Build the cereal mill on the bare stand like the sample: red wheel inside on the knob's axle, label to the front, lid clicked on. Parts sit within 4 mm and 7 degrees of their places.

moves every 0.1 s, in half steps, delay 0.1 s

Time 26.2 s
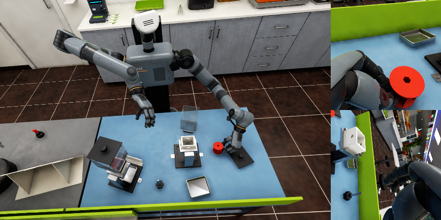C552 R460672371483579441579474444086t516496624i528598625m506598624r483598621e374594435 L569730356442581496491498600000t524465625i524452620m506456575r487460567e569709468

L500480500
L500488500
hold
hold
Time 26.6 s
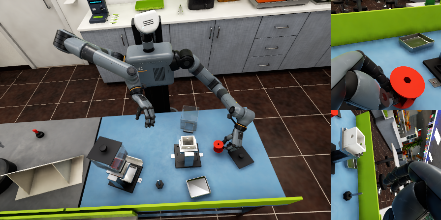C552 R460672371483579441579474444086t516496624i528598625m506598624r483598621e374594435 L569726356442581496491498600000t524465625i524452620m506456575r487460567e570708468

hold
L498480500498502496500
L494458499495508493500
L486442498490516485500
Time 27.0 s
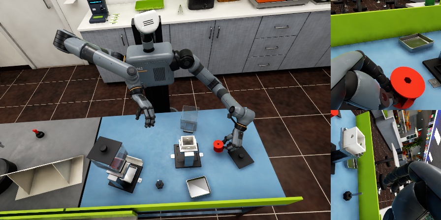C552 R460672371483579441579475444086t516496624i528598625m506598624r483598621e374594435 L569723356443582496492500600000t524465625i524452620m506456575r487460567e571707468

L482438498486522482500
L482434498483524480500
L484434498483526478500
L486436498483526478500
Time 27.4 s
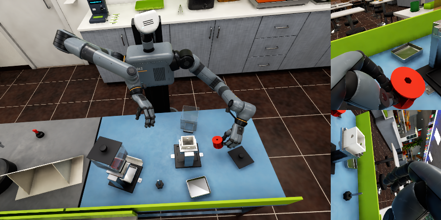C552 R460672371483579441579474444086t516496624i528598625m506598624r483598621e374594435 L565710356455589495509510599000t524465625i524452620m506456575r487460567e574703465

L488436497483524478500
L486436498483524480500
L484436498483526480500
L484436500483526478500
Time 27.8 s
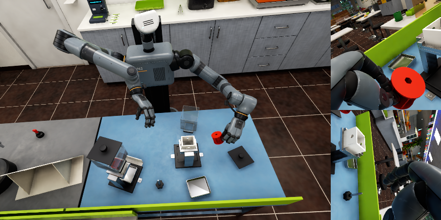C552 R460672372483579441579474444086t516496624i528598625m506598624r483598621e374594435 L562696355469595491530519593000t524465625i524452620m506456575r487460567e578697461

L486434500483524478500
L482438498483524480500
L477442497483524480500
L471448495483524478500
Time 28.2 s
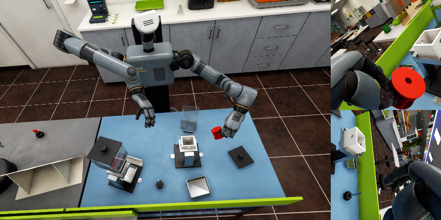C552 R460672372483579441579474444086t516496624i528598625m506598624r483598621e374594435 L558681354483597483551524583000t524465625i524452620m506456575r487460567e580692457

L463452494483524478500
L455458493483526478500
L451466492483526480500
L444474491483524480500
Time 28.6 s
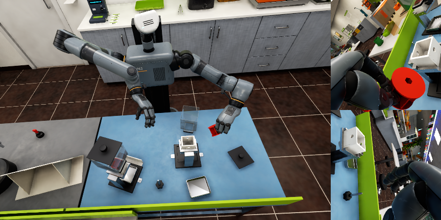C552 R460672372483579441579475444086t516496624i528598625m506598624r483598621e374594435 L549671353495596472569523568000t524465625i524452620m506456575r487460567e581687451

L440482489483524478500
L436490490483524478500
L434494490483524480500
L433498492483524480500
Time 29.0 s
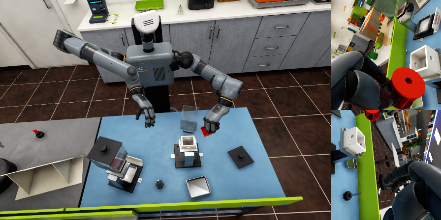C552 R460672372483579441579475444086t516496624i528598625m506598624r483598621e374594435 L535668351505592461584518552000t524465625i524452620m506456575r487460567e580684446

L433502492483524478500
L433502492483526478500
L435500492483526480500
L447502492486522482500
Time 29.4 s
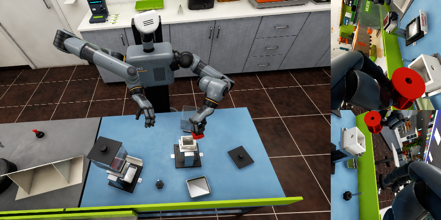C552 R460672372483579441579475444086t516496624i528598625m506598624r483598621e374594435 L520668349511585448594508533000t524465625i524452620m506456575r487460567e577683440

L459508493488518483500
L471514495491512491500
L484518498496506497500
L492518499
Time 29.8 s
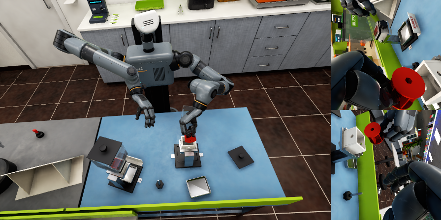C552 R460672371483579441579475444086t516496624i528598625m506598624r483598621e374594435 L512670348513579440598500521000t524465625i524452620m506456575r487460567e576683437

L496518498
hold
L500502500
hold
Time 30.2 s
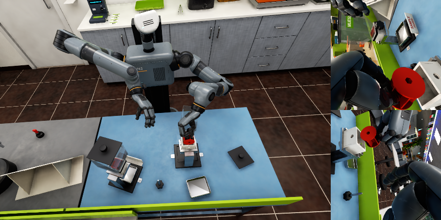C552 R460672371483579441579475444086t516496624i528598625m506598624r483598621e374594435 L511673347513579440598500521000t524465625i524452620m506456575r487460567e576684438

hold
L502502498506500501500
L503504496517502504500
L501506494519502504500
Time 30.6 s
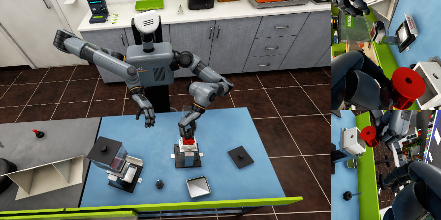C552 R460672372483579441579474444086t516496624i528598625m506598624r483598621e374594435 L511674347511582444598500520000t524465625i524452620m506456575r487460567e575683436

L502510496
L500510498
L500508498
L500508498
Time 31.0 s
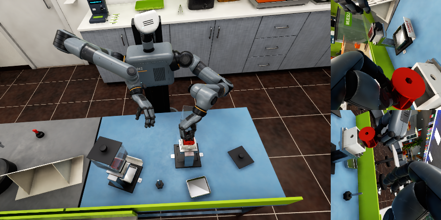C552 R460672371483579441579474444086t516496624i528598625m506598624r483598621e374594435 L511676346510585448598500520000t524465625i524452620m506456575r487460567e574683435

L500508500
L500506502496500498500
L501504506488500499500
L499504512484500500500
